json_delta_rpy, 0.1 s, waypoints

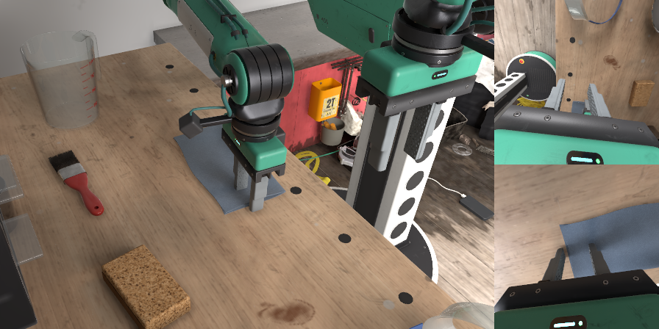R 510 229 13, 0 -4 -100, -8 -100 4, 41. L 454 431 205, -1 0 -100, 100 -9 -1, 40. Camera 830 706 523, -43 -65 -62, -85 52 4

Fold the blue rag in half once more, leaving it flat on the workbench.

{"right": {"position": {"x": -0.3, "y": -1.7, "z": -4.0}, "rotation": {"roll": 0.1, "pitch": 0.4, "yaw": -0.3}, "grip": 0.31}, "left": {"position": {"x": 1.3, "y": 0.0, "z": -0.7}}}
